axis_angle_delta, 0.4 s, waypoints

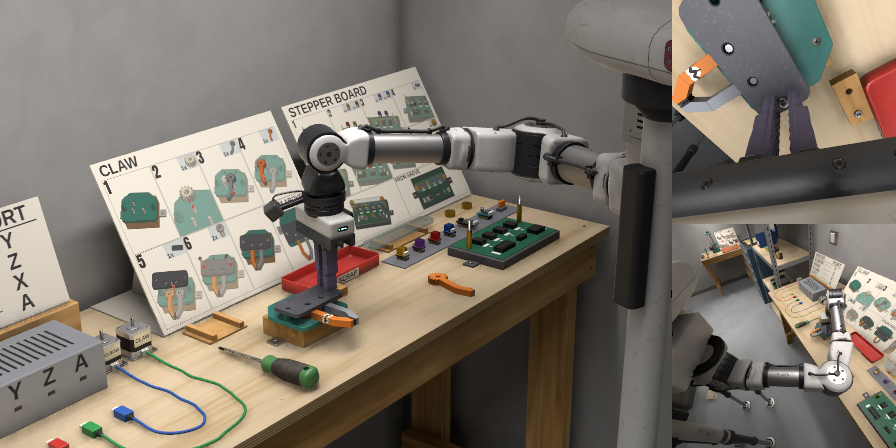R 688 301 76, 0 0 -100, 100 6 0, 10. Camera -815 1041 796, 84 -42 -35, -46 -89 -3

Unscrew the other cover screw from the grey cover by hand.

position: 0.0 0.0 0.0; rotation: 0.00 0.00 1.00 12.4; gripper: 0.0
